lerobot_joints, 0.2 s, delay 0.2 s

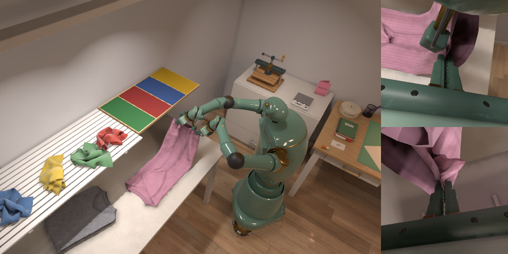R joints 112 -4 -84 47 86 -107 -66, 738 -48 1032, 61 -29 -74, 50 86 7, 5. L joints 126 27 -97 105 100 -78 74, 591 34 1033, 56 -26 -79, -50 -87 -7, 4. Torso joints 214. Base. Camera 615 1269 2302, 2 -71 -70, -99 -10 8
{"right_j1.pos": 112.2, "right_j2.pos": -4.0, "right_j3.pos": -84.4, "right_j4.pos": 46.9, "right_j5.pos": 85.8, "right_j6.pos": -107.3, "right_j7.pos": -65.8, "right_grip.pos": 4, "left_j1.pos": 125.8, "left_j2.pos": 27.5, "left_j3.pos": -96.9, "left_j4.pos": 104.8, "left_j5.pos": 100.0, "left_j6.pos": -78.0, "left_j7.pos": 74.1, "left_grip.pos": 3, "t1.pos": 214.0, "forward.pos": 0.0, "left.pos": 0.0, "turn_left.pos": 0.0}

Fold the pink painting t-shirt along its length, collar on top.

{"right_j1.pos": 112.1, "right_j2.pos": -4.1, "right_j3.pos": -84.4, "right_j4.pos": 46.6, "right_j5.pos": 85.6, "right_j6.pos": -107.2, "right_j7.pos": -66.0, "right_grip.pos": 3, "left_j1.pos": 125.7, "left_j2.pos": 27.5, "left_j3.pos": -96.9, "left_j4.pos": 104.7, "left_j5.pos": 99.9, "left_j6.pos": -78.0, "left_j7.pos": 74.0, "left_grip.pos": 3, "t1.pos": 214.0, "forward.pos": 10.0, "left.pos": 15.7, "turn_left.pos": 0.0}
